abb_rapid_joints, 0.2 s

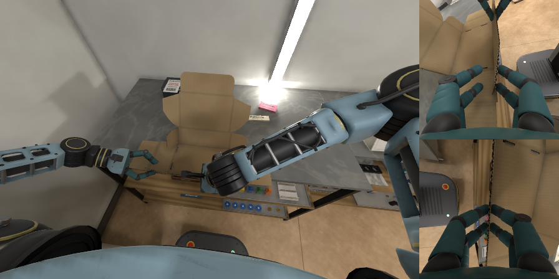R joints 104 13 -114 130 63 -62 120, 321 40 55, 30 22 -93, 94 5 32, 0, tips 19 -5 130, 19 8 131, -19 5 129, -19 -7 130. L joints 26 98 -62 118 156 -43 -41, 344 249 49, 16 -82 -55, -95 3 -32, 22, tips 18 20 131, 19 -18 131, -19 -19 131, -19 19 131. Torso joints 604. Base. Head 7 53. Camera 126 11 537, 60 7 -80, 12 -99 0
T_ROB_R: MoveAbsJ [104.4,13.4,-114.4,129.7,63.0,-62.2,119.6], vmax, fine, tool0;
T_ROB_R: g_MoveTo 0.0;
T_ROB_R: Set_thumb [18.8,-5.0,130.3];
T_ROB_R: Set_index [18.6,7.5,130.8];
T_ROB_R: Set_middle [-18.6,5.4,129.4];
T_ROB_R: Set_ring [-18.6,-7.3,130.0];
T_ROB_L: MoveAbsJ [25.7,98.3,-62.4,118.3,155.5,-43.3,-41.5], vmax, fine, tool0;
T_ROB_L: g_MoveTo 22.1;
T_ROB_L: Set_thumb [18.3,19.9,131.3];
T_ROB_L: Set_index [18.6,-18.3,130.8];
T_ROB_L: Set_middle [-18.6,-18.8,131.0];
T_ROB_L: Set_ring [-18.6,19.2,130.8];
Set_torso [604.4];
Set_base [0.0,0.0,0.0];
Set_head [7.0,52.7];

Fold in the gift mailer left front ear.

T_ROB_R: MoveAbsJ [104.4,13.4,-114.4,129.8,63.0,-62.2,119.6], vmax, fine, tool0;
T_ROB_R: Set_thumb [18.7,16.2,117.6];
T_ROB_R: Set_index [18.6,-26.6,105.8];
T_ROB_R: Set_middle [-18.6,-22.0,110.6];
T_ROB_R: Set_ring [-18.6,20.8,111.9];
T_ROB_L: MoveAbsJ [26.5,95.1,-59.0,116.0,150.7,-45.5,-35.4], vmax, fine, tool0;
T_ROB_L: g_MoveTo 21.6;
T_ROB_L: Set_thumb [18.4,19.2,131.1];
T_ROB_L: Set_index [18.6,-18.7,130.9];
T_ROB_L: Set_middle [-18.6,-18.7,130.9];
T_ROB_L: Set_ring [-18.6,19.5,130.9];
